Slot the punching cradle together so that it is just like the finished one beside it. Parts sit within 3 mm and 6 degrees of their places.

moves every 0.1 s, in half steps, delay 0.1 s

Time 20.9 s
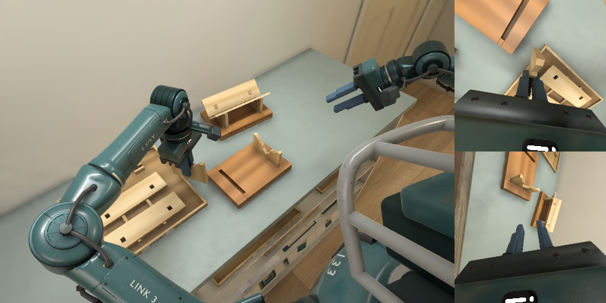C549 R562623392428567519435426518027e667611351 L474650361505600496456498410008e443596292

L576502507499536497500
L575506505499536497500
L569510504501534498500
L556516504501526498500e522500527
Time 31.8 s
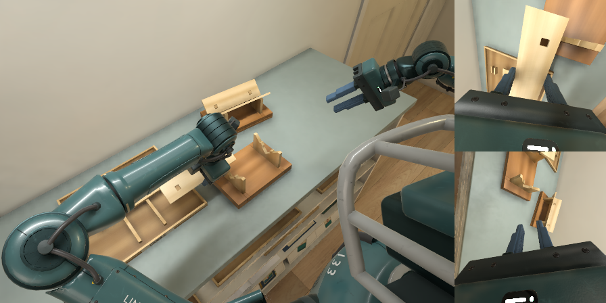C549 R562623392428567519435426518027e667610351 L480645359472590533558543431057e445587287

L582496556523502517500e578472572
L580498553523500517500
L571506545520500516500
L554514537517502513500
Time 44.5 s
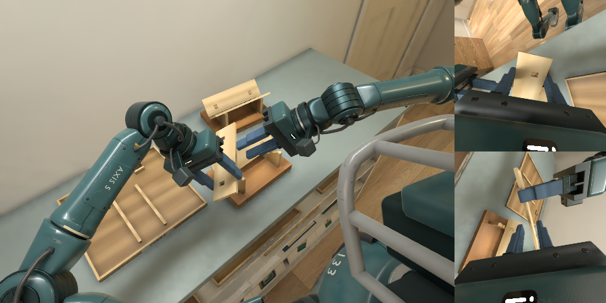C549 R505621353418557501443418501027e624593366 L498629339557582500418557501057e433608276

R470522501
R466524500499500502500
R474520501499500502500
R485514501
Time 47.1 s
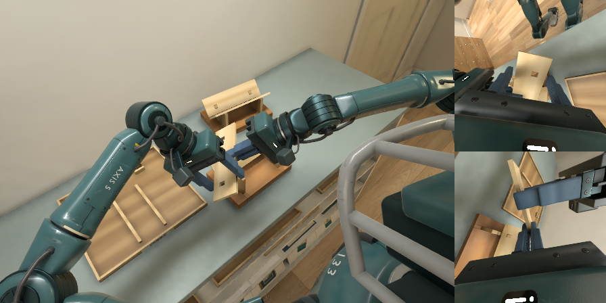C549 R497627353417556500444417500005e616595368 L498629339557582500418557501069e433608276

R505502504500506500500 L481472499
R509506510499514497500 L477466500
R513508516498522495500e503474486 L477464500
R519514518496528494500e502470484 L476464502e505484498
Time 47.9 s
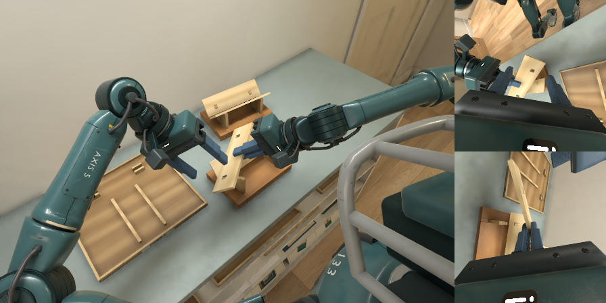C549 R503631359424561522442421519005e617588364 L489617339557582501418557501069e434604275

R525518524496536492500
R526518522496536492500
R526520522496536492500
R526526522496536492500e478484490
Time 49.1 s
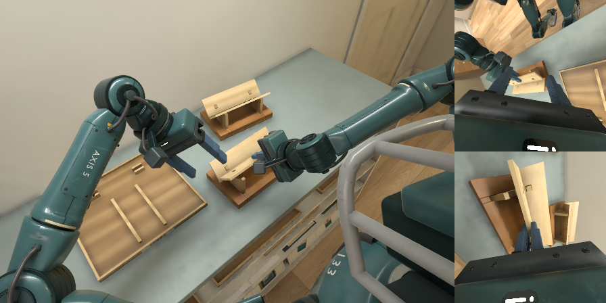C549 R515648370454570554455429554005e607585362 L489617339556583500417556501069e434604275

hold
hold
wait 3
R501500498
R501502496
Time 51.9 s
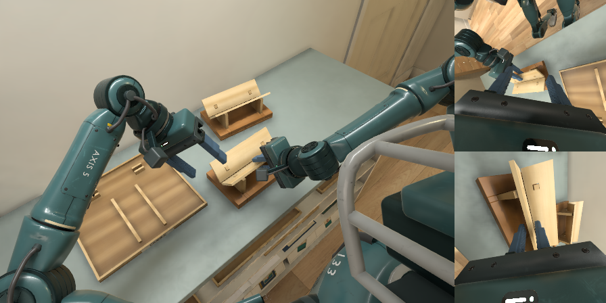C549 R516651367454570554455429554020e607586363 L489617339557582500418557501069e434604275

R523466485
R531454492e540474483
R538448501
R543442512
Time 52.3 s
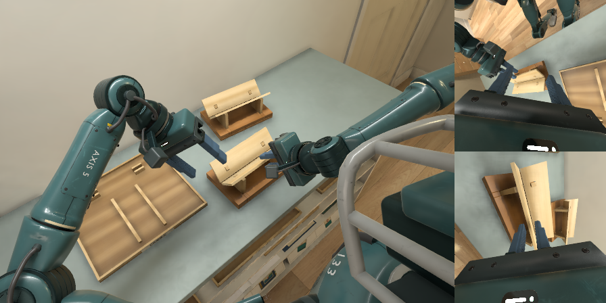C549 R521643365454570554455429554020e614581360 L489617339557582501418557501069e434604275

R545438521
R545438523
R539446521
R530458517
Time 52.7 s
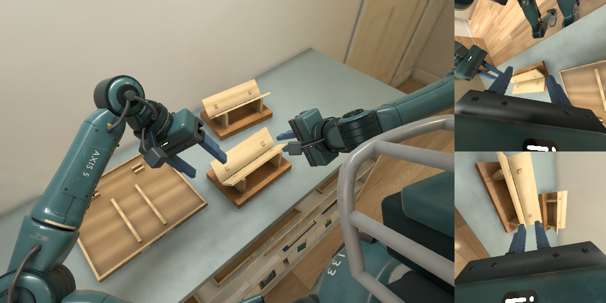C549 R531630368454570554455429554020e628579357 L489617339557582501418557501069e434604275

R521470512
R511484506
hold
hold
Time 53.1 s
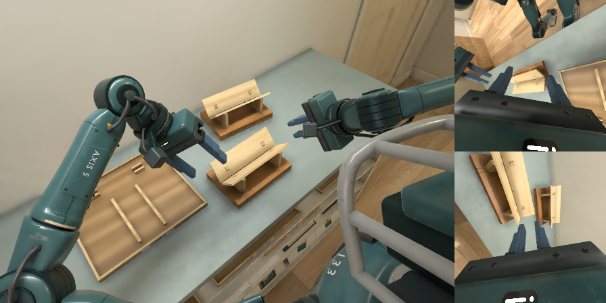C549 R536623371454570554455429554020e635580355 L489617339557582501418557501069e434604275

R500502500
hold
hold
hold
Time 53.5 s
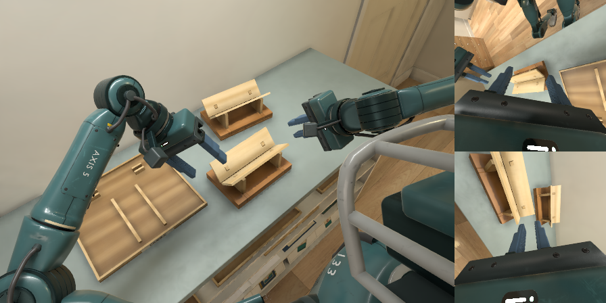C549 R536623371454570554455429554020e635580355 L489617339557582501418557501069e434604275

hold
hold
hold
hold
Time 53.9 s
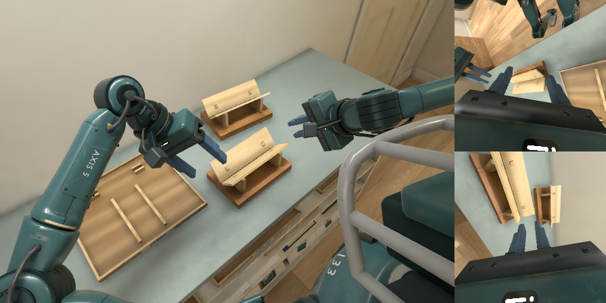C549 R536623371454570554455429554020e635580355 L489617339557582501418557501069e434604275

done
